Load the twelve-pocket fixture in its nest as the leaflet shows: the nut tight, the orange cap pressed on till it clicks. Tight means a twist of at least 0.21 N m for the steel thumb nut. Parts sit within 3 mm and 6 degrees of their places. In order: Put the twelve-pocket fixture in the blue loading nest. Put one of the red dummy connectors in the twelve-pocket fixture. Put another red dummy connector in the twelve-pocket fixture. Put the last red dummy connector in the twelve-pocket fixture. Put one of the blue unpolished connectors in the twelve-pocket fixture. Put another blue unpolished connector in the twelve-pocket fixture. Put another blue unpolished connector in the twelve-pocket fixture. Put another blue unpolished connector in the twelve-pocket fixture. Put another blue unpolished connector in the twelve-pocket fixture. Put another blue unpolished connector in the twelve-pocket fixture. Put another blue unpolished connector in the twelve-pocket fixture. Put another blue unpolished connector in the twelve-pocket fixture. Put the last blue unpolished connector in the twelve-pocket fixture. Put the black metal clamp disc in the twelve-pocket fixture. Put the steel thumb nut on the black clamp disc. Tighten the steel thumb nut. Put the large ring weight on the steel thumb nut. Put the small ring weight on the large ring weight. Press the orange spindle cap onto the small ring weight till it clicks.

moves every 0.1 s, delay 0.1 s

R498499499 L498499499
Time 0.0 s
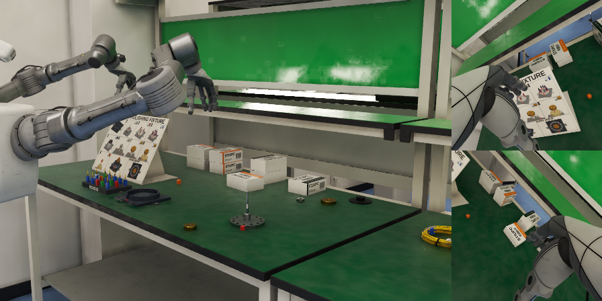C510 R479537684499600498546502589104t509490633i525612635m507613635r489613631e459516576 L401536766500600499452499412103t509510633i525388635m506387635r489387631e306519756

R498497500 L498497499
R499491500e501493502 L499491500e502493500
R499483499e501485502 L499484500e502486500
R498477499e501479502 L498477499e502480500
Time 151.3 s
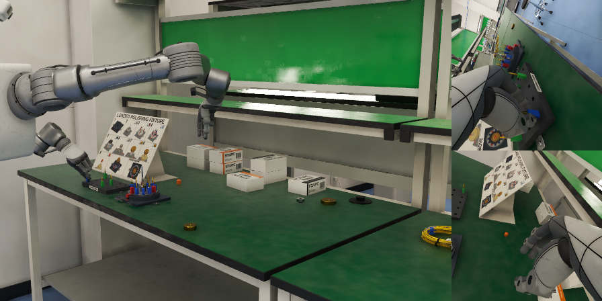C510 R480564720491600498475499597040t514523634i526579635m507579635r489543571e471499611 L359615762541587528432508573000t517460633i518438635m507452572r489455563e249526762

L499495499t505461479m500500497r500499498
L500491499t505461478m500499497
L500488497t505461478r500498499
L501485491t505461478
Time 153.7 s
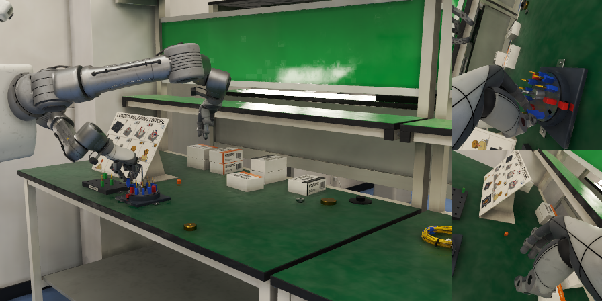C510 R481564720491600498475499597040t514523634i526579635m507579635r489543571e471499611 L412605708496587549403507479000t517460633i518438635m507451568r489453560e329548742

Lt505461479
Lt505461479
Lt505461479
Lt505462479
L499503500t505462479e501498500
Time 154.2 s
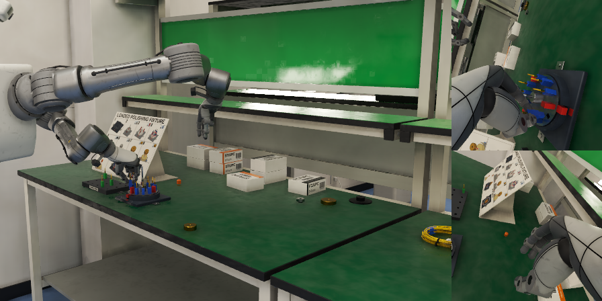C510 R480564720491600498475499597040t514523634i526579635m507579635r489543571e471499611 L413606707497587550402508479000t517460633i518438635m507451568r489453560e330549741

L499506500501501499500t505461479
L499506500t505461479
L499504500t505461479
L499503500t505462479
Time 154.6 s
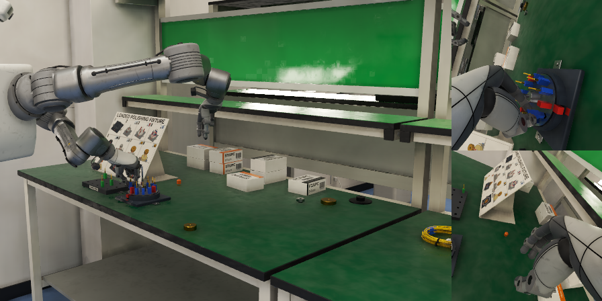C510 R481564720491600498475499597040t514523634i526579635m507579635r489543571e471499611 L413608707498586550402509480000t517460633i518438635m507451568r489453560e330550741

L499503500t505462479
L499503500t505461479
L499504500t505461479
Lt505461479
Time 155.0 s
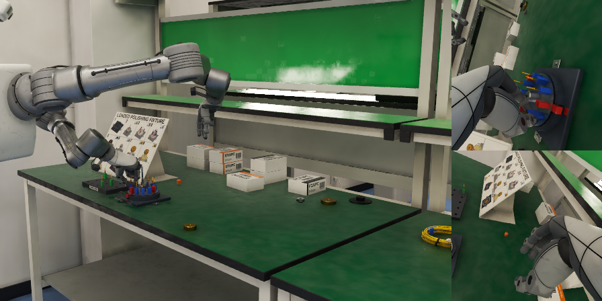C510 R480563720491600498475499597040t514523634i526579635m507579635r489543571e471499611 L413609708498586550402509480000t517460633i517438635m507451568r489453560e330550741

L499503501t505461479
Lt505461479
Lt505461479
Lt505461479
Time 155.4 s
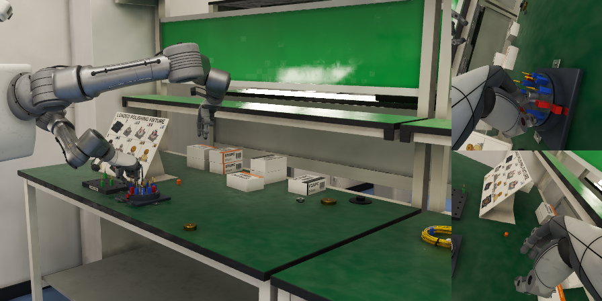C510 R480564720491600498475499597040t514523634i526579635m507579635r489543571e471499612 L413609708498586550402509480000t517460633i517438635m507451568r489453560e330550741

Lt505461479
L499500501t505461479
L499497501t505461479
L500497501t505461479
L500497500500500500500t504461479
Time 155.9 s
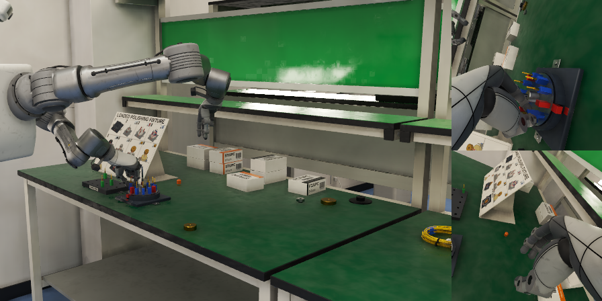C510 R481564720491600498475499597040t514523634i526579635m507579635r489543571e471499612 L413609708498586550402509480000t517460633i517438635m507451568r489453560e330550741

Lt504461479
L499500499t504462479
L499502500t504462479
L499503500t504462479
